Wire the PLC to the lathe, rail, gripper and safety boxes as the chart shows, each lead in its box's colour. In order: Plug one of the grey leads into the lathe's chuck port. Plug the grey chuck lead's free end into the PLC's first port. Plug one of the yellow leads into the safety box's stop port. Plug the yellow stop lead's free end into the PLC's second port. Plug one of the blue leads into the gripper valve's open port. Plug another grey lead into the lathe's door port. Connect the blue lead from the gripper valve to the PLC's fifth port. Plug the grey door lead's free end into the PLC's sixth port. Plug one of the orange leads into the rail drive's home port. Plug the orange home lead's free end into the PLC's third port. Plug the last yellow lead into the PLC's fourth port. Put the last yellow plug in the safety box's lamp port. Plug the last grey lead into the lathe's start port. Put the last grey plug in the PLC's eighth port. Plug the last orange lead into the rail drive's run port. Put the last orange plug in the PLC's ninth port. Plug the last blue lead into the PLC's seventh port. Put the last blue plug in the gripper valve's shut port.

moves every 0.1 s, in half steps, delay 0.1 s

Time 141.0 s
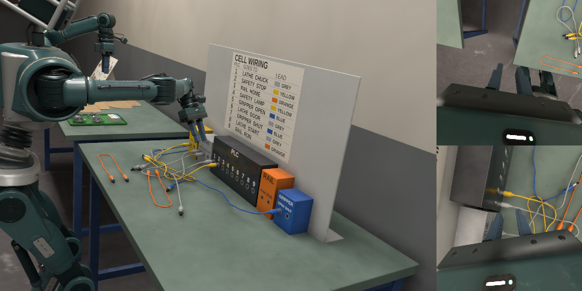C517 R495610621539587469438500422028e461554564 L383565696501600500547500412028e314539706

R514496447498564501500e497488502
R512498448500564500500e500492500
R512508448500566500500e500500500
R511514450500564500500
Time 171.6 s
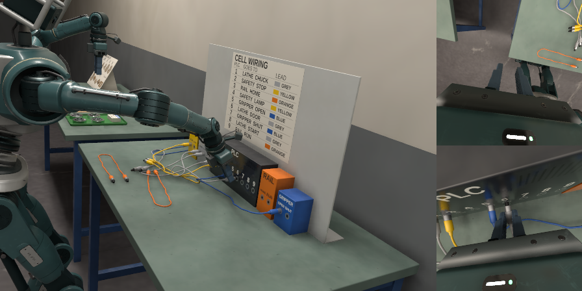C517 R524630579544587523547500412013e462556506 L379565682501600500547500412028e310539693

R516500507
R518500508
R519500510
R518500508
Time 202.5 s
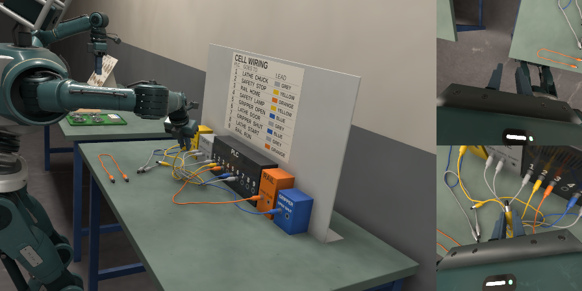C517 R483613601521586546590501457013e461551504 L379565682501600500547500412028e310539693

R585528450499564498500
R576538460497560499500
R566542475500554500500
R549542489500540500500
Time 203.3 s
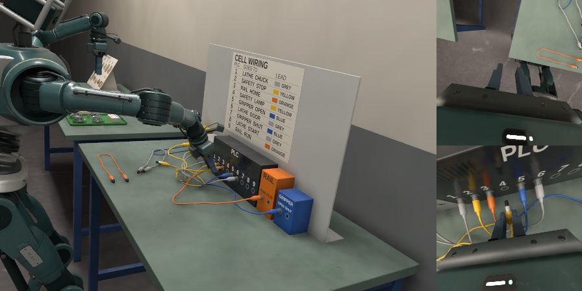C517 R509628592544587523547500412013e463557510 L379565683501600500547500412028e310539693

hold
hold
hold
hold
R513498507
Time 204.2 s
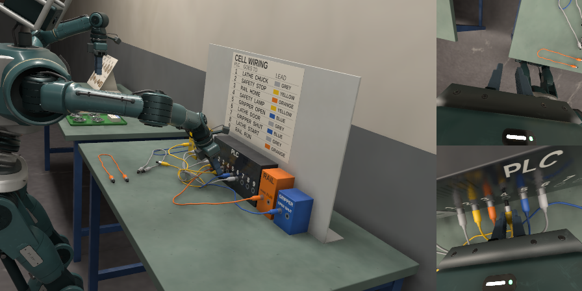C517 R514629594544587522546500411013e463559514 L379565683501600500547500412028e310539693

R513500507
R509500504
hold
hold
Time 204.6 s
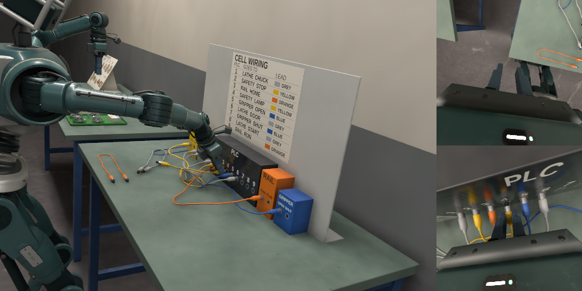C517 R515629595544587523546500411013e463559516 L379565682501600500547500412028e310539693

R510500506
R517500509
R517500509
R519500510
hold
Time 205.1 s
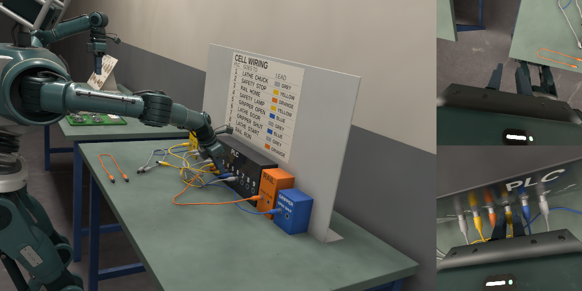C517 R516629595544587522546500411013e463559517 L379564682501600500547500412028e310539693

hold
hold
R504500503e501492502
R498500501
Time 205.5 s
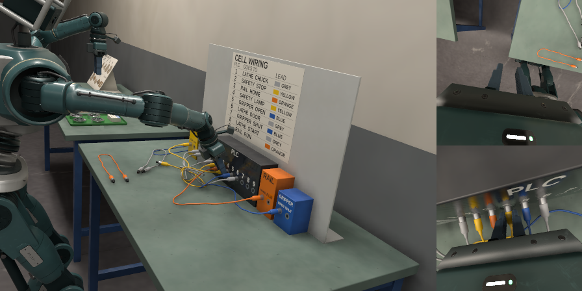C517 R517629596544587522546500411013e463560518 L379564682501600500547500412028e310539693

R497500499
hold
hold
R497500499500500500515
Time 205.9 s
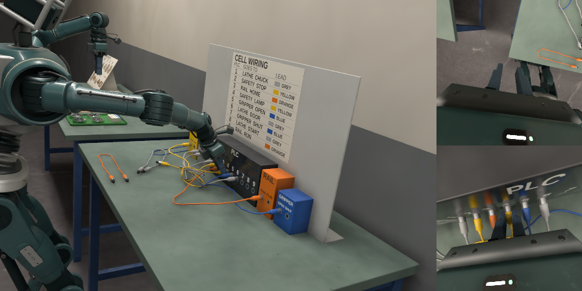C517 R517630596545586523546500411013e463559517 L379565683501600500547500412028e310539693

hold
hold
hold
hold
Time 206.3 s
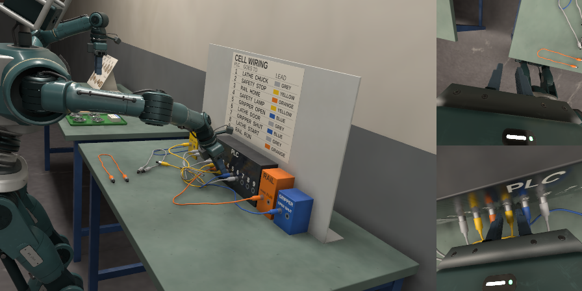C517 R517630596545586523546500411028e463559517 L379565683501600500547500412028e310539693

hold
R497488499500498500500
R491466496500492500500
R486456499500482500500
R480460505500466500500
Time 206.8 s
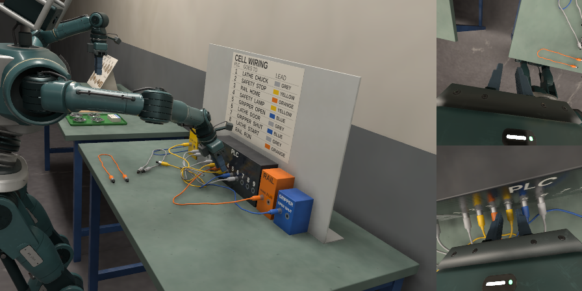C517 R516625595544586525550500413028e463557515 L379565683501600500547500412028e310539693

R472470516499450503500
R465474527499440503500
R457480533500436500500
R452488536500434500500
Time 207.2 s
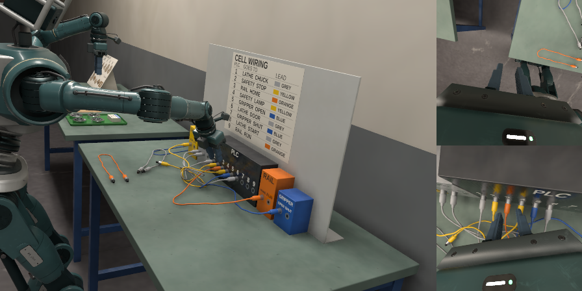C517 R509618599530587539579500439028e463555510 L379565683501600500547500412028e310539693

R452492538500434500500
R452496538500434500500
R452500538500434500500
R452500538500432500500
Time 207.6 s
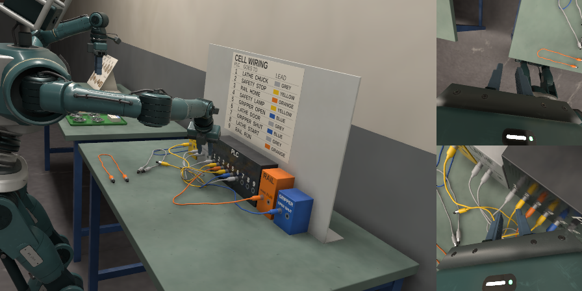C517 R498616608508587549599500484028e463558511 L379565683501600500547500412028e310539693

R453502535500434500500
R452506534500434500500
R454508533500434500500
R454512533500434500500
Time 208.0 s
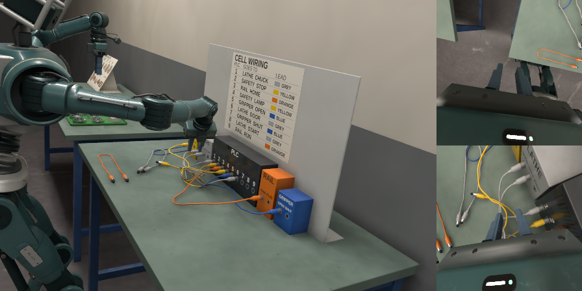C517 R488617615483587547594500534028e463562521 L379565682501600500547500412028e310539693

R455516530500434500500
R456520527500434500500
R460522522500436500500
R465526520500440500500
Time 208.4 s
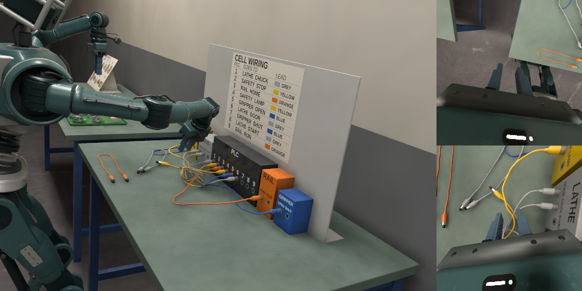C517 R479620621464586535570500571028e461566537 L379565683501600500547500412028e310538693

R470524517500448500500
R478520510499460498500
R487512505499474498500
hold
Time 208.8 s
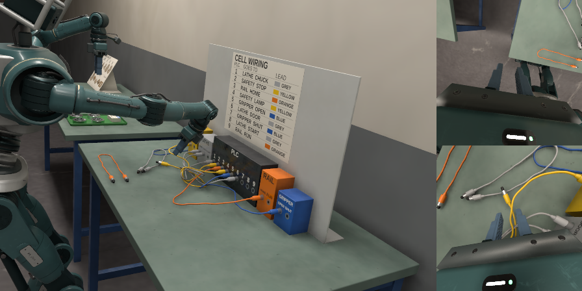C517 R472626625453586518535500594028e455568553 L379565683501600500547500412028e310538693

R500502500
hold
hold
hold
R478500505500496500492
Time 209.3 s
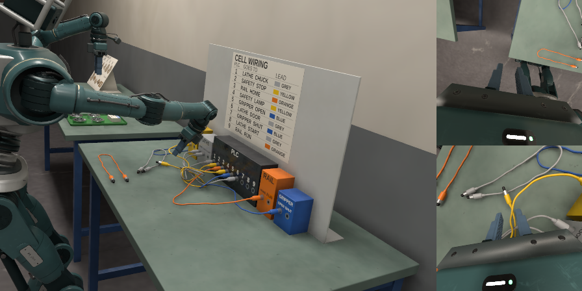C517 R472626625453587516533500594028e454568555 L379565683501600500547500412028e310538693

R456500511500490500500
R446502514500488500500
R443502513500488500500
R442504514500488500500
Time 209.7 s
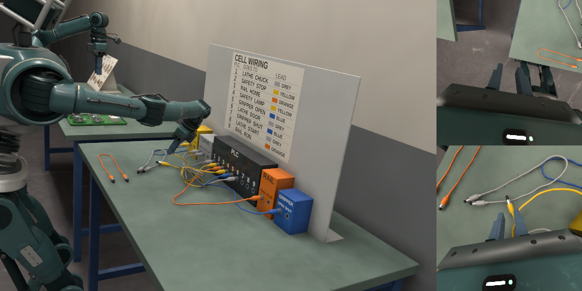C517 R463626627452587514527500596020e455569553 L379565683501600500547500412028e310539693

R443508513500488500500
R456524511500488500500e493506508
R470540508500490500500
R486548503500494500500
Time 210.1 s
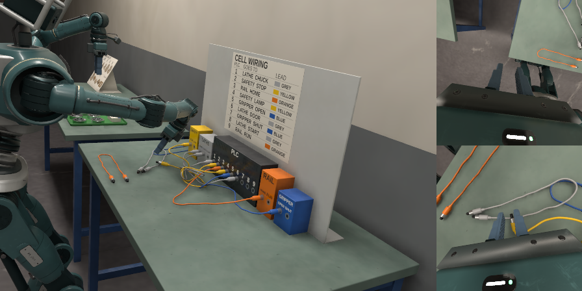C517 R452629630451587509518500598020e454570554 L379565683501600500547500412028e310538693

R497548502
R500540500
R502528499
R500514500
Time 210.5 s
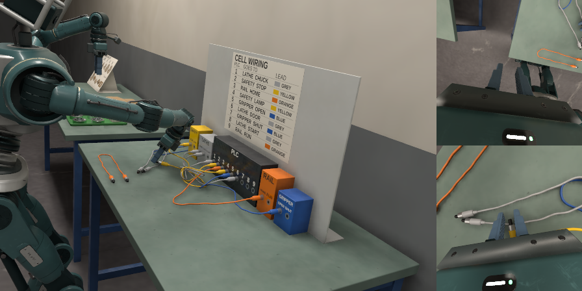C517 R450639630451587508516500599020e452575556 L379565683501600500547500412028e310538693

hold
hold
R512500498
R526500497
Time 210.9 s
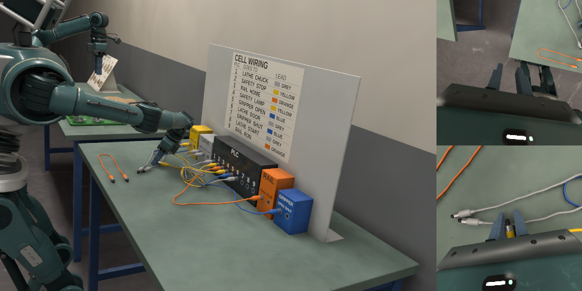C517 R450641630451587508516500599020e451576557 L379565682501600500547500412028e310538693

R532498496
R531498494
R529500495501500502500
R528500496
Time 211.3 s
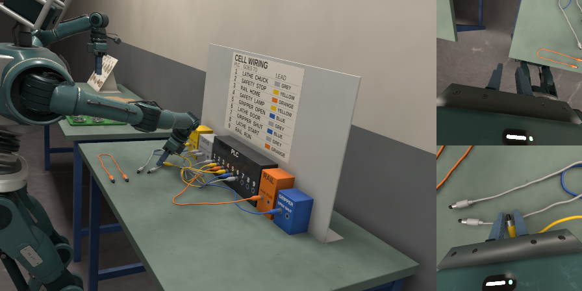C517 R456640629451587508516500599020e450575559 L379565683501600500547500412028e310538693

R517500497
hold
hold
hold
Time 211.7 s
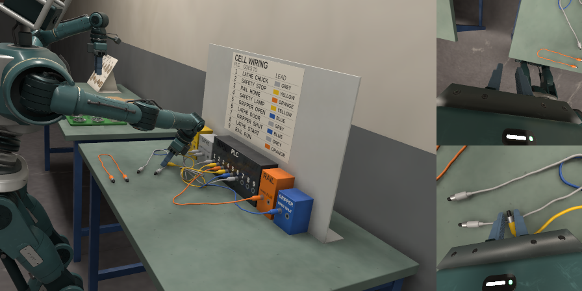C517 R460640629450586508516500599020e448575562 L379565683501600500547500412028e310538693

hold
hold
hold
R500492500500500500504
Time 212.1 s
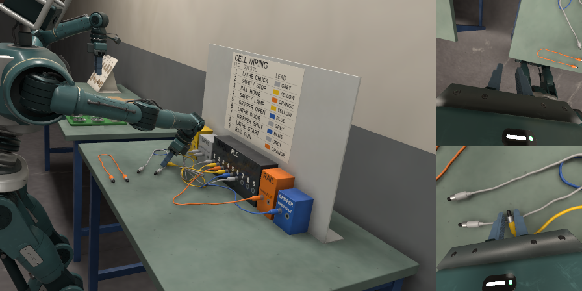C517 R460640629450586508516500599020e448575562 L379565683501600500547500412028e310538693

R503486501500498500500
R512488500500494500500
R519494501500490500500
R514498501500492500500
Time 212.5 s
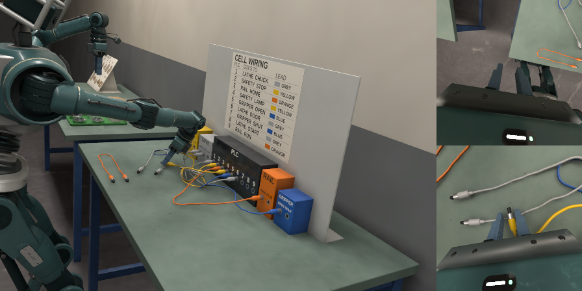C517 R461638628450587507514500599024e447574564 L379565682501600500547500412028e310538693

R504498500500494500500e453498551
Re465500536
hold
hold
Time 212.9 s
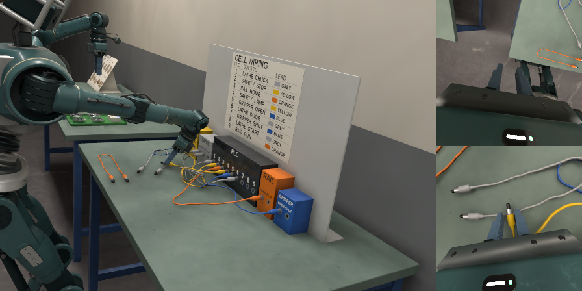C517 R463638629450586505509499600024e439574574 L379565683501600500547500412028e310538693

hold
Re492500507
R499500498
B501501500
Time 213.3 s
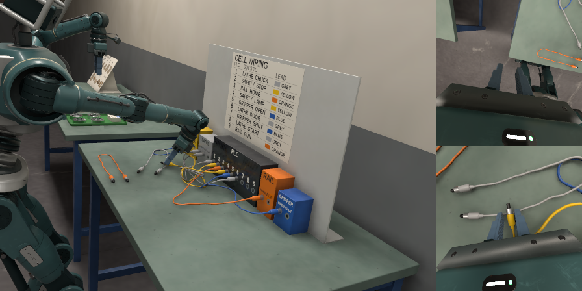C517 R463638628450587505509500600024e438573575 L379565683501600500547500412028e310538693

R501502497
hold
hold
hold
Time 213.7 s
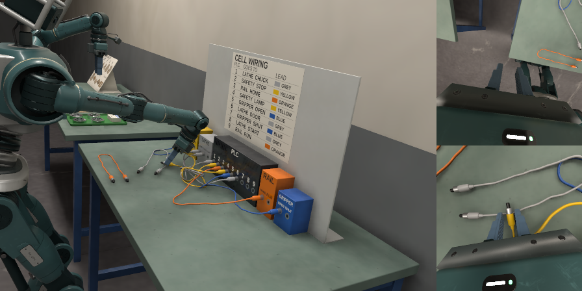C517 R463638628450587505509500600024e436574576 L379565683501600500547500412028e310538693

hold
hold
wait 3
R505502502500500496500e541502463
R504502500498500492500e567500431
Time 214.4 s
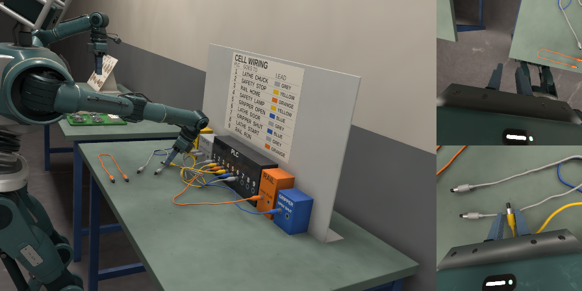C517 R463638628450587505509500600024e436574576 L379565683501600500547500412028e310538693

R508498498500502488500e553500443
R503504498499500489500e523500467
R505506502499500487500
R505510502498500485500
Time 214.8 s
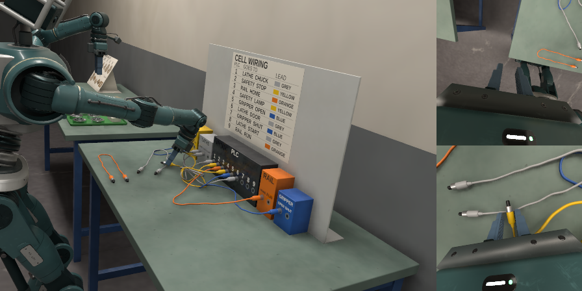C517 R464639628457590504509500600024e447574565 L379565683501600500547500412028e310538693

R504508500
hold
R502502499
R500502500
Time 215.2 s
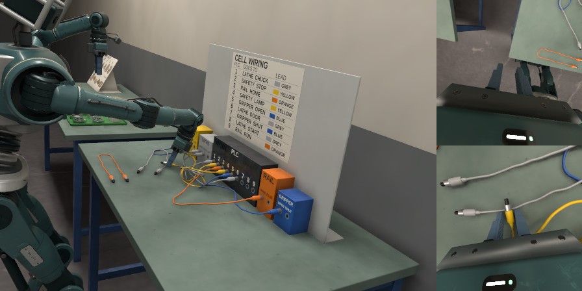C517 R465640628463593503509500600024e448574563 L379565683501600500547500412028e310538693

hold
hold
hold
R500502500
R500504500
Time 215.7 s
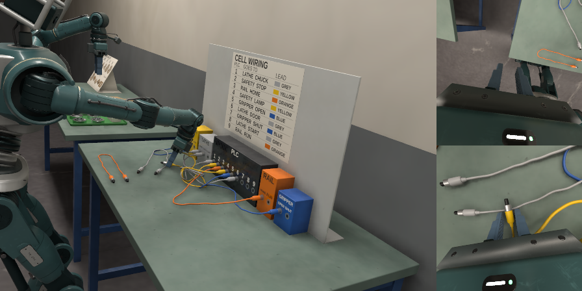C517 R465640628463593503509500600024e448574563 L379565683501600500547500412028e310538693

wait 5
R500502500
R500504500
R500504500
hold
hold
hold
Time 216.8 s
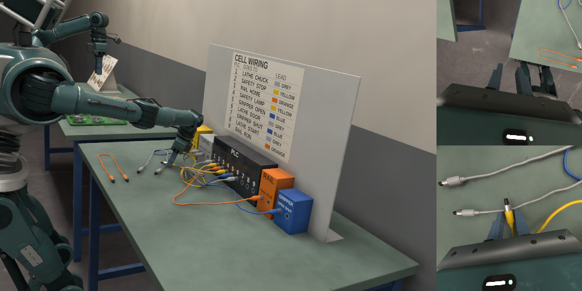C517 R465641628463593504509500600024e448574563 L379565683501600500547500412028e310538693

hold
R500504500500500500476
hold
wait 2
R500504500
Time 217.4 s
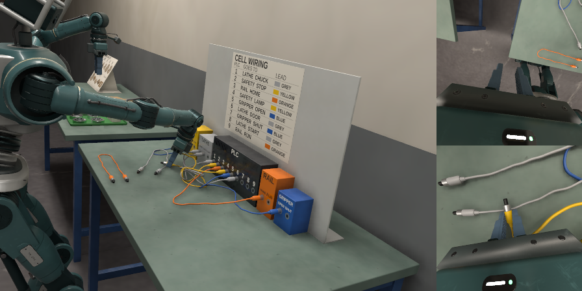C517 R465641628463593504509500600013e448574563 L379565683501600500547500412028e310538693

hold
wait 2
R500486500499504498500
R500470500499510498500
R501468502500524500500
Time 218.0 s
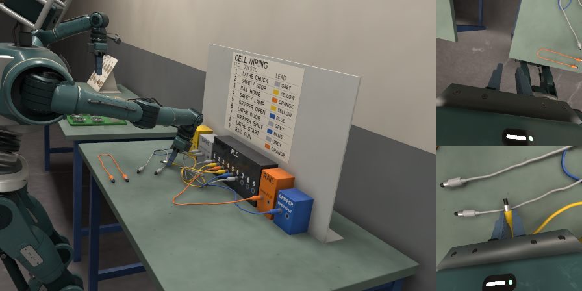C517 R465639629464593504511500599013e449574562 L379565683501600500547500412028e310538693

R500480504500540500500
R503484505502552499500
R503482505501562497500
R502480503499564498500
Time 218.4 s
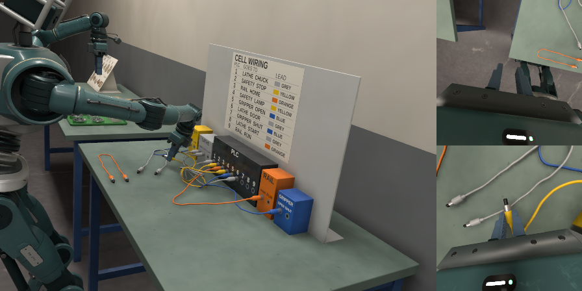C517 R465634629468593516543500590013e454572553 L379565683501600500547500412028e310538693

R502480503500566500500e521480452
R502480503500566500500
R502480503499566498500
R501482502497566499500
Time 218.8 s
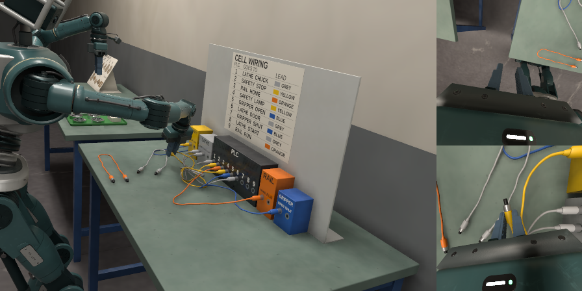C517 R465630630480594529581500558013e459568543 L379565683501600500547500412028e310538693

R503482501498566501500
R502482499500564500500
R499482498499566498500
R496482497497566499500
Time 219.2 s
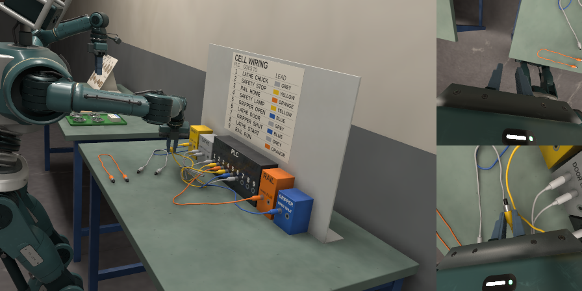C517 R466625630496594534599500512013e461563538 L379565683501600500547500412028e310538693

R496482497498568501500
R494484497498566501500
R491486496498566501500
R490488494500566500500
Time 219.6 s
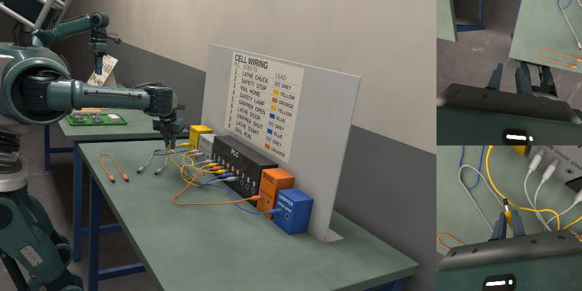C517 R465622630510594531595500468013e461557538 L379565683501600500547500412028e310538693

R490490494500566500500
R487494493498562501500
R484496493498558501500
R488498495500548500500
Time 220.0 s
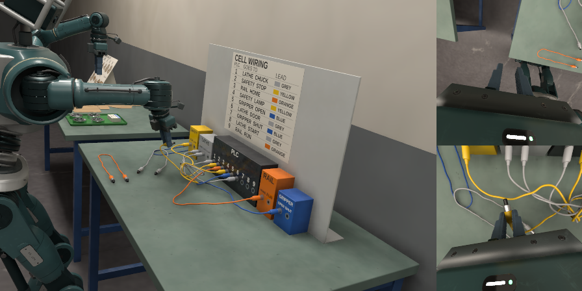C517 R462620628524595520565500424013e460554543 L379565683501600500547500412028e310538693

R491500496500536500500
R495500498500518500500
hold
hold
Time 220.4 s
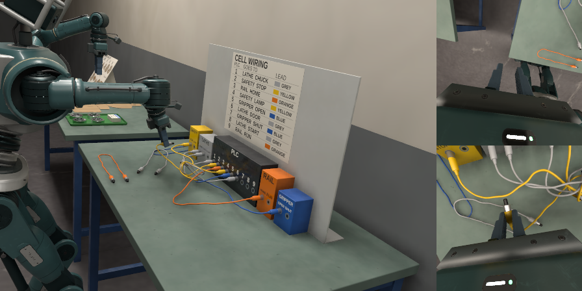C517 R460620627528595514547500412013e459554546 L379565683501600500547500412028e310538693

R500500500501500502500 B501501500
B507505500
R500500500 B516512500
B523517500
B522517500
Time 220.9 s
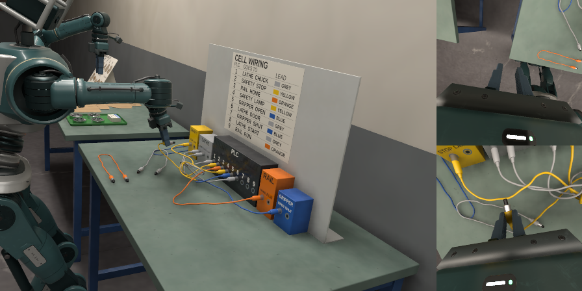C517 R462620631528595515547501412013e461554550 L381564686501600500547500412028e312538697

B514511500
R498496497500502500500
hold
R499498498
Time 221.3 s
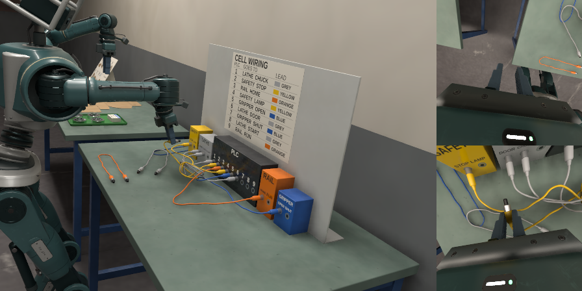C517 R466620639527595514547500412013e464554557 L385565695500600500547499412028e316538705

hold
hold
hold
R499500503
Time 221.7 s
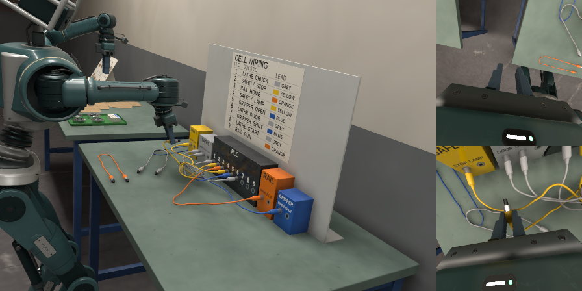C517 R465620638527595514546500411013e464554557 L384565694501600500547500412028e315538704

R498506517
R495512532
R496516541
R498520542
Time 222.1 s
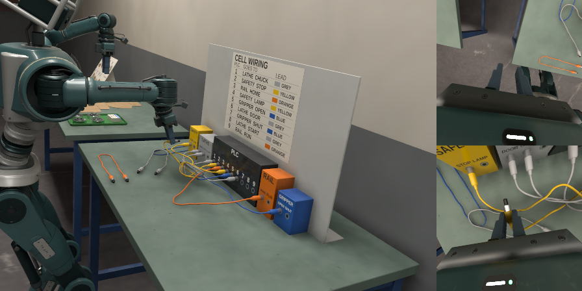C517 R465621642527595514546500411013e462555561 L384565694501600500547500412028e315538704

R504526537
R512530530
R514530522
R514524513
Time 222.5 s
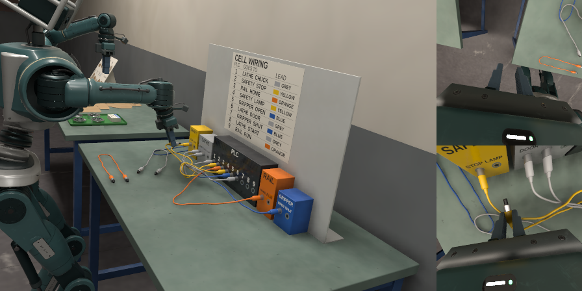C517 R466627650527595514546500411013e459559568 L384565694501600500547500412028e315538704

R507514505
hold
hold
hold
hold
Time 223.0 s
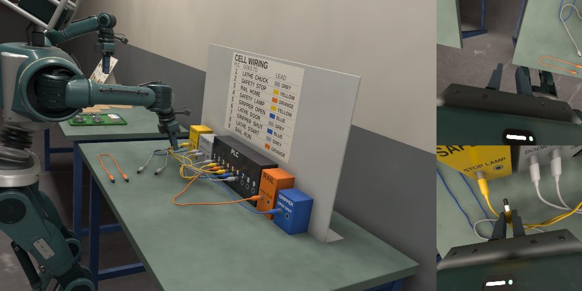C517 R468630651527595514546500411013e458561570 L384565694501600500547500412028e315538704

R513498507
R526498513500502500500
R529500516
R528500517
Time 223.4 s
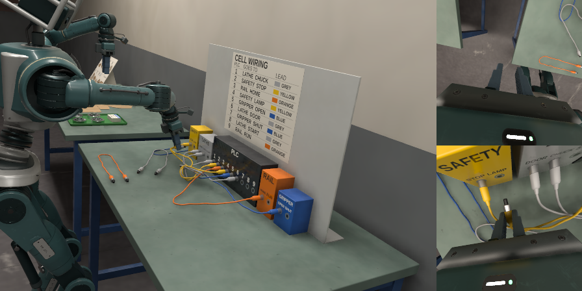C517 R472630653527595514546500411013e457562571 L384565694501600500547500412028e315538704

R529500516
R528500514
R522500511
R515498510
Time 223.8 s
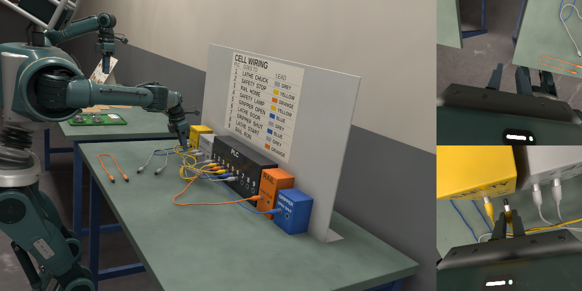C517 R478630656528595514546500411013e455563575 L384565694501600500547500412028e315538704

R512498509
R513500507
hold
R506498503
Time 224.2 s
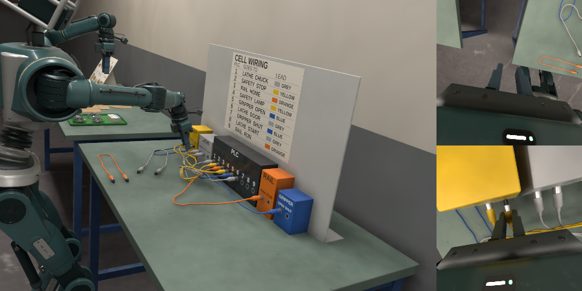C517 R480631658527595514546500411013e453564577 L384565694501600500547500412028e315538704

hold
hold
R509496504
R516496507
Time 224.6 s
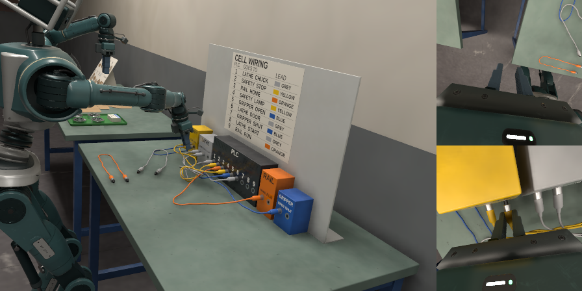C517 R481631658527595514546500411013e452564577 L384565694501600500547500412028e315538704

R519496510
R519496510
hold
hold
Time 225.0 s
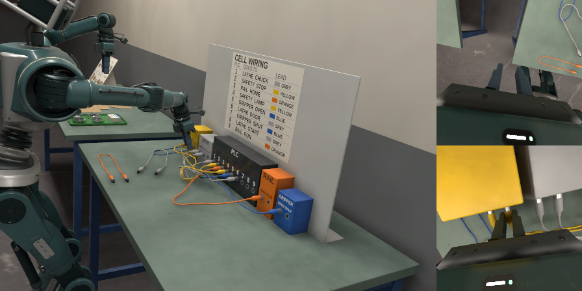C517 R483631659526596513546500411013e451565580 L384564693501600500547500412028e315538704

hold
R504496503
R499496498
R496496497
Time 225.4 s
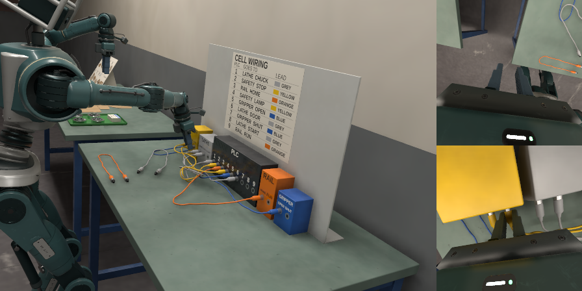C517 R483631659527595514546500411013e451565579 L384565694501600500547500412028e315538704

hold
hold
R499498498500500500500
hold
hold
